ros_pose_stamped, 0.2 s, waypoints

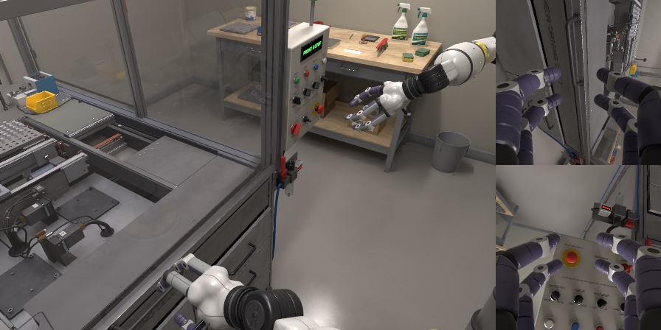R 674 -430 1040, 76 -8 -64, -7 98 -20, 68, tips 29 -47 234, 29 47 235, -29 47 234, -29 -47 235. L 840 605 979, 81 -14 -57, 55 -15 82, 68, tips 29 47 235, 29 -47 234, -29 -47 235, -29 47 235. Camera 419 1000 1774, 39 -71 -58, -88 -47 -2
right_pose: {position: {x: 0.6740, y: -0.4305, z: 1.0397}, orientation: {x: -0.073, y: 0.904, z: -0.076, w: 0.415}}
right_gripper: {position: 0.0678}
right_thumb: {thumb_x: 0.0295, thumb_y: -0.0467, thumb_z: 0.2345}
right_index: {index_x: 0.0295, index_y: 0.0467, index_z: 0.2345}
right_middle: {middle_x: -0.0295, middle_y: 0.0470, middle_z: 0.2343}
right_ring: {ring_x: -0.0295, ring_y: -0.0471, ring_z: 0.2345}
left_pose: {position: {x: 0.8396, y: 0.6050, z: 0.9788}, orientation: {x: 0.692, y: 0.552, z: 0.308, w: 0.349}}
left_gripper: {position: 0.0676}
left_thumb: {thumb_x: 0.0295, thumb_y: 0.0466, thumb_z: 0.2347}
left_index: {index_x: 0.0295, index_y: -0.0466, index_z: 0.2344}
left_middle: {middle_x: -0.0295, middle_y: -0.0469, middle_z: 0.2346}
left_ring: {ring_x: -0.0295, ring_y: 0.0466, ring_z: 0.2346}

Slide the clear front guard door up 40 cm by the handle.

right_pose: {position: {x: 0.6743, y: -0.4306, z: 1.0394}, orientation: {x: -0.073, y: 0.904, z: -0.076, w: 0.415}}
right_gripper: {position: 0.0677}
right_thumb: {thumb_x: 0.0295, thumb_y: -0.0473, thumb_z: 0.2344}
right_index: {index_x: 0.0295, index_y: 0.0472, index_z: 0.2345}
right_middle: {middle_x: -0.0295, middle_y: 0.0471, middle_z: 0.2342}
right_ring: {ring_x: -0.0295, ring_y: -0.0470, ring_z: 0.2346}
left_pose: {position: {x: 0.8576, y: 0.6263, z: 0.9488}, orientation: {x: 0.656, y: 0.573, z: 0.327, w: 0.366}}
left_gripper: {position: 0.0681}
left_thumb: {thumb_x: 0.0295, thumb_y: 0.0472, thumb_z: 0.2347}
left_index: {index_x: 0.0295, index_y: -0.0471, index_z: 0.2347}
left_middle: {middle_x: -0.0295, middle_y: -0.0471, middle_z: 0.2346}
left_ring: {ring_x: -0.0295, ring_y: 0.0469, ring_z: 0.2346}
